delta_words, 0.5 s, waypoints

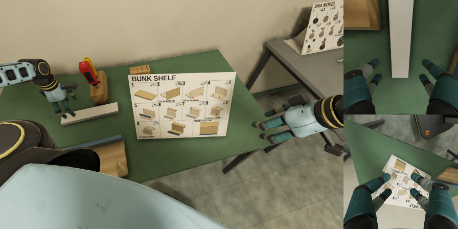R 262 365 208, -25 91 34, -81 0 -59, 40, tips 19 -28 131, 19 28 131, -19 28 131, -19 -28 131. L -480 575 425, 0 100 -1, 28 0 -96, 84, tips 19 50 131, 19 -50 131, -19 -50 131, -19 50 131. Base. Head 27 56. Camera 668, 0 83 55, 100 0 0

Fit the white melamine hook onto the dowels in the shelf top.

R right 0 close 1t500500500i500500500m500500500r500500500 L right 1 down 78 away 1 tipaway 1 cw 1 open 1t500499500i500500500m500500500r500500500 B500500500
